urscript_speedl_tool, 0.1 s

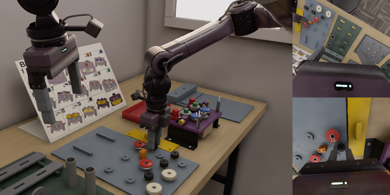R 44 515 864, 0 100 0, 57 0 82, 24. L -155 238 548, 11 99 9, -22 12 -97, 110. Base. Camera 541, 1 38 93, 100 -3 0

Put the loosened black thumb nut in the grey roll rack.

speedl(in_tool([0.004, 0.009, 0.005, 0.00, 0.00, 0.00]), a=5) # right
rq_move(208) # right
speedl(in_tool([0.000, 0.000, 0.000, 0.00, 0.00, 0.00]), a=5) # left
rq_move(0) # left
set_base([0.000, 0.000, 0.00])
